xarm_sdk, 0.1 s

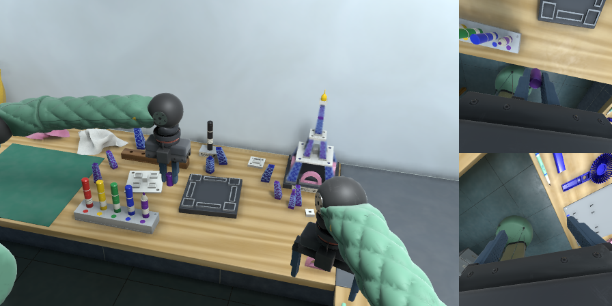R 537 -442 1049, 0 0 -100, 0 -100 0, 110. L 705 52 1009, 1 -1 -100, 28 -96 1, 20. Base. Camera -110 -560 1767, 74 39 -55, 48 -87 3
right.set_servo_cartesian([536.5, -441.6, 1048.9, -179.8, 0.1, 0.0])
right.set_gripper_position(850)
left.set_servo_cartesian([705.1, 51.5, 1009.4, 179.6, -0.2, 16.0])
left.set_gripper_position(155)
base.move(0.0, 0.0, 0.0)

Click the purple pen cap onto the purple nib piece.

right.set_servo_cartesian([536.5, -441.5, 1048.9, -179.9, 0.1, 0.0])
left.set_servo_cartesian([701.8, 95.8, 1015.2, 179.9, -0.1, 16.0])
left.set_gripper_position(0)
